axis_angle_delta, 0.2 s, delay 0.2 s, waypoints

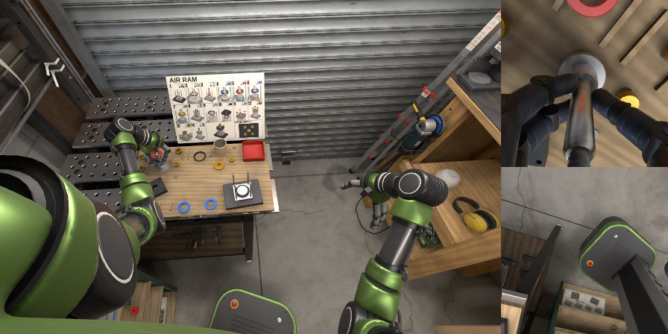R 500 -223 181, 0 0 -100, -71 -70 0, 126, tips 0 -75 146, 12 74 147, -12 74 147. L 533 551 64, 0 0 -100, 80 -60 0, 7, tips 0 13 145, 12 -13 147, -12 -9 146. Base. Camera 102 22 859, 53 16 -83, 29 -96 0

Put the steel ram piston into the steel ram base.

right position: 0.0 -0.1 0.0; rotation: 0.39 0.88 -0.25 0.3; index: 0.0 0.0 0.0; middle: 0.0 0.0 0.0
left position: 0.0 0.0 1.9; rotation: 0.31 0.19 -0.93 0.5; gripper: 0.0; thumb: 0.0 -0.5 -0.2; index: 0.0 0.3 -0.1; middle: 0.0 0.1 0.0
base: -0.1 0.0 0.0
